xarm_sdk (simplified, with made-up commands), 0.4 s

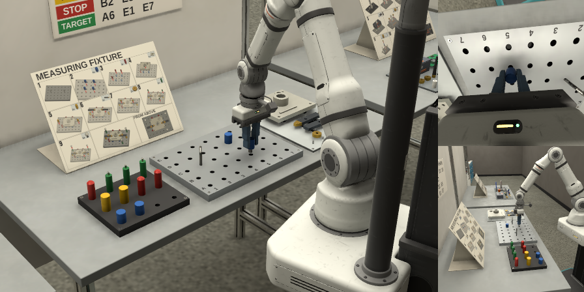R 456 -221 64, 0 1 -100, 26 97 1, 23. Camera -390 1185 949, 49 -72 -48, -83 -56 0
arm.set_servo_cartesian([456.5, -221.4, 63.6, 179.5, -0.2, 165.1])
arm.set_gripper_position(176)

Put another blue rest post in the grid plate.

arm.set_servo_cartesian([455.7, -222.3, 58.2, 179.5, -0.1, 165.1])
arm.set_gripper_position(0)
